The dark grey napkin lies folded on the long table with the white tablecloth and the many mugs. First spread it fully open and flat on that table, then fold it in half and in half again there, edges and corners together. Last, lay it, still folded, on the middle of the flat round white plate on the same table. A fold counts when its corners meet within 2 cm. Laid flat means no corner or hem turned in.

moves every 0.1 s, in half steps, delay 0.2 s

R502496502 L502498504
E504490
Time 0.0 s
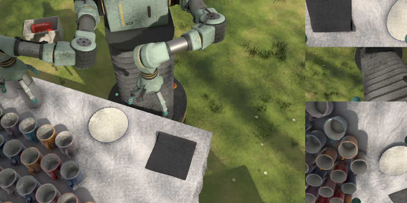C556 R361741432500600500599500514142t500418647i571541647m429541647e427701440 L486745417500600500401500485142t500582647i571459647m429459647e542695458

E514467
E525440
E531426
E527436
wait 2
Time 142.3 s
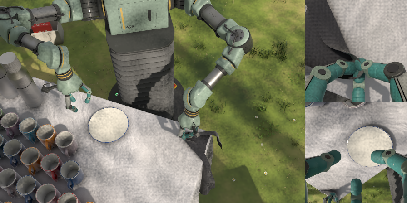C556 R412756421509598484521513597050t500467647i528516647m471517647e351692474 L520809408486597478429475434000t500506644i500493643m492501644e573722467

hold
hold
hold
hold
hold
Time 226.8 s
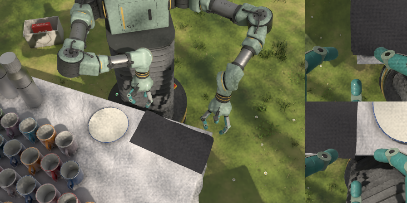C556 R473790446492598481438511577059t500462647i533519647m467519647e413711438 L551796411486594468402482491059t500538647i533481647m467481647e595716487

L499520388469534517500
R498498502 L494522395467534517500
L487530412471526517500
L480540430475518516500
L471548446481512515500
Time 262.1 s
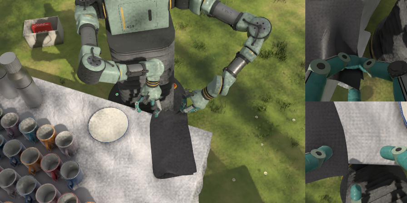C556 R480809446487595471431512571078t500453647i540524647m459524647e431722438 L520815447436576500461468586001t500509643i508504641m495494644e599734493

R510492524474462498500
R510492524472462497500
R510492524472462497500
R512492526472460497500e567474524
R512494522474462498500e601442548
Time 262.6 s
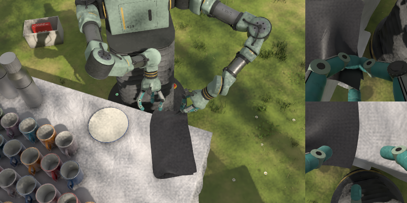C556 R483808450499588452415525546078t500453647i540524647m459524647e440718440 L520815447436576500461468586001t500509643i508504641m495494644e599734493

R512512512482474499500e605446552
R512534500490486500500e590470546
R512550492e560508531
R512554490e543520520
R507540493
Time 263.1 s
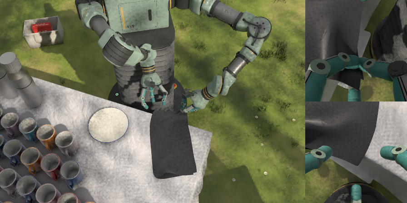C556 R486809453512579440408531522078t500453647i540524647m459524647e458709449 L520815447435576500461468586001t500509643i508504641m495494644e599734493

L498496502
hold
hold
hold
hold
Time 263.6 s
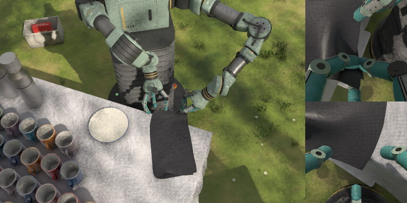C556 R488817452512579440407531522078t500453647i540524647m459524647e464713452 L520815447436576500461468586001t500509643i508504641m495494644e599734493

hold
R496498499
hold
hold
R498498502
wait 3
R503504482
R506510463
R509510447e454514472
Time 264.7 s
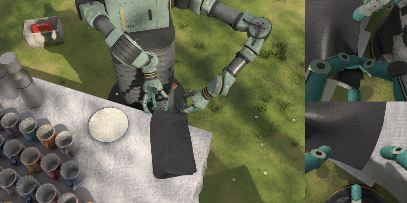C556 R488817451512579440407531522078t500453647i540524647m459524647e464713451 L520815447436576500461468586001t500509643i508504641m495494644e599734493

R509506445e445522468
R506500450e441520468
R505498460t500502500i498498500m502499500e453516476 L498496502
R502496478t500506499i492495499m508495499e470508485
R501496494t500503500i497498500m503498500
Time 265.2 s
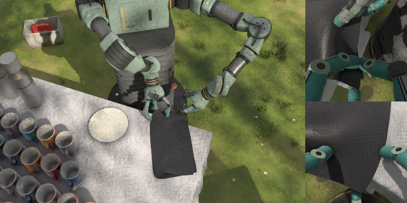C556 R490819442512579440407531522078t500453647i540524647m459524647e456715447 L520815447436576500461468586001t500509643i508504641m495494644e599734493

R499496506t500506499i494496499m506496499
R496496510t500515497i483490495m517490495
R496496510t500526493i470483488m530483488
R496496510t500529489i466481482m534481482
R498496510t500493503i510506504m491506504
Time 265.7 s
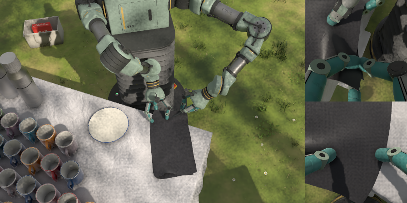C556 R490818440512579440407531522057t500462645i531518645m468518646e453716445 L520814447436576500461468586001t500509643i508504641m495494644e599734493

R497496508t500485507i519511510m482512509
R497496508t500481508i524514512m479514510e506498503
R496496510t500497502i507504504m494503503e509498506
R498496510t500503499i499500500m502499500e508494503
R498496510t500481501i495497499m505497499e506498503
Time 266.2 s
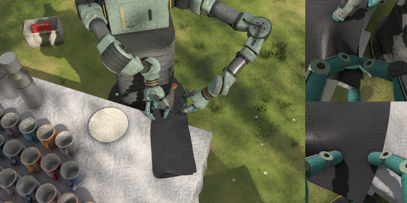C556 R490818442512579440407531522049t500467647i527515646m472517647e454716446 L520814447436576500461468586001t500509643i508504641m495494644e599734493

R498496510t500472499i495497499m505497499e506500503
R496496510t500484499i495497500m505497500e506498503
R496496510t500506498i496498500
R497496508t500511499i496498500m504498500
R497496508t500512500i496498500m505497500
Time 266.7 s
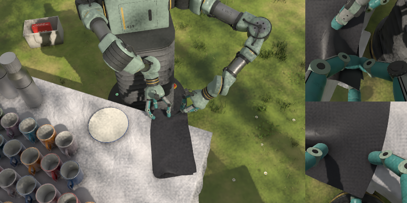C556 R490818443512579440407531522058t500445647i524514646m475514647e456715447 L520814447436576500461468586001t500509643i508504641m495494644e599734493

R497496508t500512500i496498500m505497500
R497496508t500512500i496498500m504497500
R497496508t500512500i496497500m505497500
R497496508t500512500i496497500e506496503
R497496508t500512500i496497500m505497500e506496503
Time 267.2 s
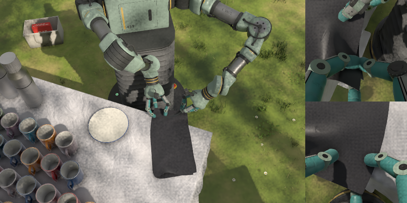C556 R490818445512579440407531522036t500465647i519511647m482511647e457715447 L520814447436576500461468586001t500509643i508504641m495494644e599734493

R497496508t500512500i495498500m504498500e506496503
R497496508t500505500i495498500m505497500e504500503
R497496508t500505500i495498500m505497500e504500503
R497496508t500505500i495497500m505497500e504500503
R497496508t500505500i495497500m506497500e504500503
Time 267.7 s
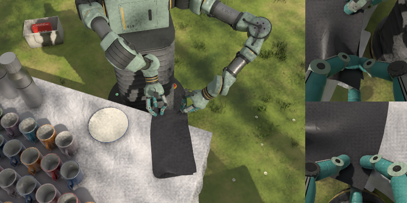C556 R489817446512579440407531522015t500482647i513507647m487507647e458714448 L520814447436576500461468586001t500509643i508504641m495494644e599734493

R497496508t500505500i494497499m506497499e504500503
Rt500506500i493497499m507496499
Rt500506499i492497498m508496498
Rt500507499i492497499m504498498
Rt500503499i491497498
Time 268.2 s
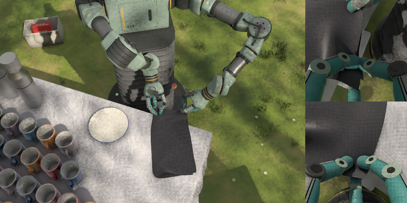C556 R489817447512579440407531522007t500487648i510504648m491505649e459714449 L520814447436576500461468586001t500509643i508504641m495494644e599734493

R500492502t500513493i483492489m520488488
R499486504t500523486i471485476m533481475e487500494
R499480506t500529479i464482464m542477462e481498491
R499478506i464484466e481496491
R499482504t500527481e487494494
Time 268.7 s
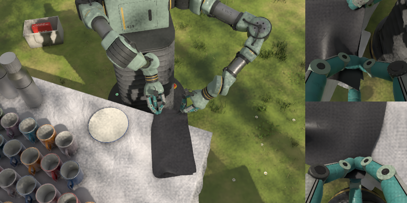C556 R489816447512579440407531522000t500492646i506499647m491504649e459713449 L520814447436576500461468586001t500509643i508504641m495494644e599734493

Re489498494
R498494502
hold
hold
hold
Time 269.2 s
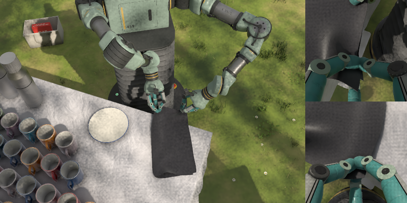C556 R490813448512579440407531522000t500493646i507499647m492504649e457713447 L520814447435576500461468586001t500509643i508504641m495494644e599734493

R503476505505504493500 L504476499510492502500
R511452508510508488500 L511456494522482502500
R515434509515512482500 L518438489532474503500
R516428511516514480500 L520432487536472504500
R514426511518514481500 L520430489536472504500
R516422511518514479500e442454492 L520426487536472504500
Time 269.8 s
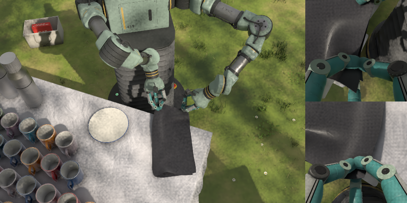C556 R491808448514581443410535526000t500493646i507499647m492504649e452709446 L522810446435576502455460580001t500509643i508504641m495494643e599731494

R516414511518514479500 L518418491536472504500
R516406511516514480500 L518408491536472504500i473507481
R514396513516514480500 L515398494536472504500e501448504
R514392513516514480500 L513392496536472504500
R514390513516514480500 L513390496536472502500
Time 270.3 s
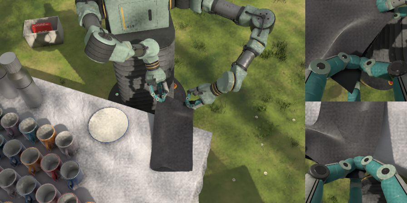C556 R495793450521585451419543540000t500493646i507499647m492504649e441699444 L526794444431572507443440557001t500509643i508504641m496493643e601725495

R514390511516514480500 L513392496536472502500
R514390511516514480500 L513392496536472504500
R512392510516512480500 L513394498534472504500
R512396514513510484500e451458516 L510396502530476503500
R510402514511508486500e460458520 L509402506522482502500e498458512
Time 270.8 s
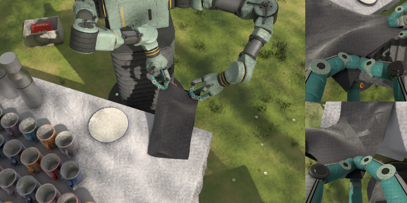C556 R498771453527586458430548553000t500493646i507499647m492504649e429688445 L529773443428568511436428528001t500509643i508504641m497493643e602714498

R509404516508508489500 L507406509518486501500e498458514
R507406517508506491500 L508408514516488503500e498462512
R507408517508506491500 L508408514516488503500e499464516
R505410517508506491500 L508408514516488503500
R506410515508506491500 L506408513516488501500
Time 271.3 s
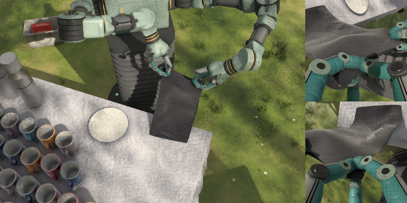C556 R501751455533587462438550561000t500493646i507499647m492504649e421679450 L531753444425565512436424506001t500509643i508504641m497493643e602706502

R506414515508506491500 L506414513514488500500
R504436511 L502436511510492500500
R501464508 L501464506506496501500
hold
hold
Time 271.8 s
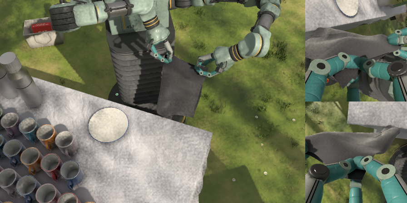C556 R503734458537586466443550566000t500493646i507499647m492504649e417672454 L533736446423562512437423493001t500509643i508504641m497492643e602700505

hold
hold
hold
hold
hold
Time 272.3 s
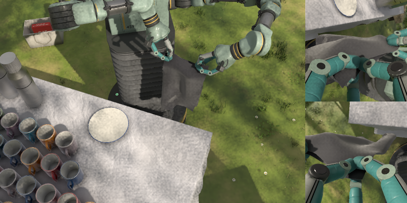C556 R503733458537587466444550566000t500493646i507499647m492504649e416672454 L533735446422562513437423492001t500509643i508504641m497492643e602699505

hold
hold
hold
hold
hold
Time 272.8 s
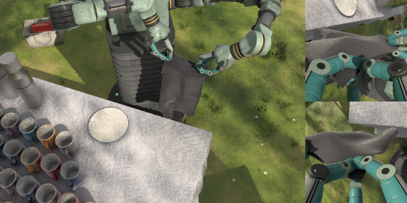C556 R503733458537586466444550566000t500493646i507499647m492504649e416672454 L533735446422562513437423492001t500509643i508504641m497492643e602699505

hold
hold
hold
hold
hold
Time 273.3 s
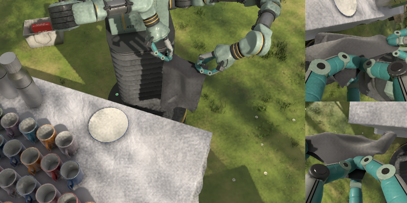C556 R503733458537586466444550566000t500493646i507499647m492504649e416672454 L533735446422562513437423492001t500509643i508504641m497492643e602699505

hold
hold
hold
hold
hold
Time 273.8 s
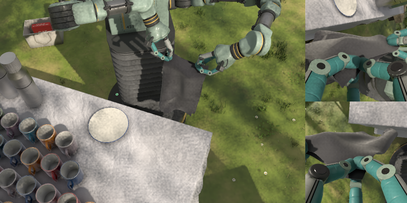C556 R503733458537586466444550566000t500493646i507499647m492504649e416672454 L533735446422562513437423492001t500509643i508504641m497492643e602699505

hold
hold
hold
hold
hold
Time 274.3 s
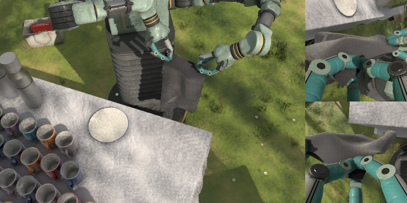C556 R503733458537586466444550566000t500493646i507499647m492504649e416672454 L533735446422562513437423492001t500509643i508504641m497492643e602699505

hold
hold
hold
hold
hold
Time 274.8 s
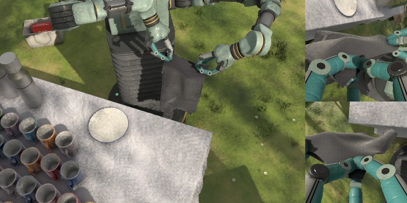C556 R503733458537586466444550566000t500493646i507499647m492504649e416672454 L533735446422562513437423492001t500509643i508504641m497492643e602699505

hold
hold
hold
hold
hold
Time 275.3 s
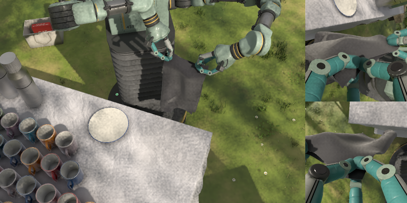C556 R503733458537586466444550566000t500493646i507499647m492504649e416672454 L533735446422562513437423492001t500509643i508504641m497492643e602699505

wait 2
R498526502 L498526502498500500500
R498556502498500500500 L498556502
R497582504496500501500 L498582502496500501500e507534493
R499588504 L498588502
R497588504496500501500 L498590502494498501500
R497588504496500501500 L498588502
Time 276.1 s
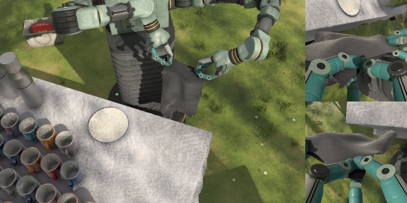C556 R503742458536586465444551565000t500493646i507499647m492504649e418675452 L533744446422562512437422493001t500509643i508504641m497492643e603702505

R494584499496500501500 L496584497494500501500
R493576493494500501500 L493576491
R486560477494500501500 L488562476493500503500
R480544460491500503500 L480544460491498503500
R473528445491500503500e473514491 L475528445489498502500e472514449
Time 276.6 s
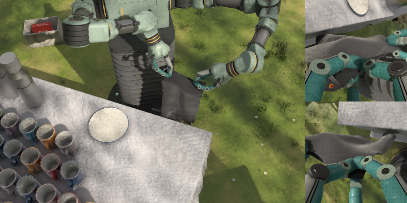C556 R503759457535585462443552564000t500493646i507499647m492504649e425684447 L532761445421561511438421495001t500509643i508504641m497492643e604710504

R470518436489500504500e466508494 L471516434489500502500
R469512432489500504500 L469510430491500503500
R467510429489500504500 L468510428491500503500
R467510429489500504500 L468508428491498505500
R467510429489500504500 L468510428489498504500
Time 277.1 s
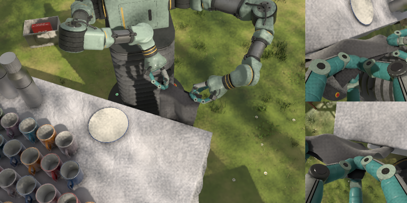C556 R498765445533584457442554560000t500493646i507499647m492504649e421688445 L528767433420560507440420500001t500509643i508504641m497492643e599714494

R467510429489500504500 L469510430489498504500
R469508430489500504500 L469510430489500502500
R471502434489500502500 L471504434489498502500
R472496438491500503500e469504501 L472496438490498500500
R473492443 L473490443490496500500
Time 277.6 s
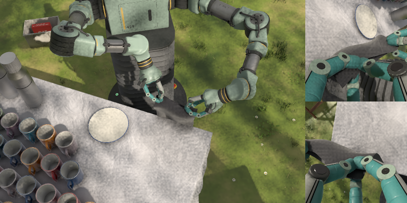C556 R492768430531581451440557556000t500493646i507499647m492504649e413690444 L522770418418558503442418505001t500509643i508504641m497492643e591718483

R473490445493500503500 L473488445490498498500e453502457
R473490445493500503500 L473488445490498498500e450500459
R473490443493500503500 L473490443490498498500e445502454
R473490443494500501500 L475490443490496498500
R473490443494500501500 L475490443490496500500
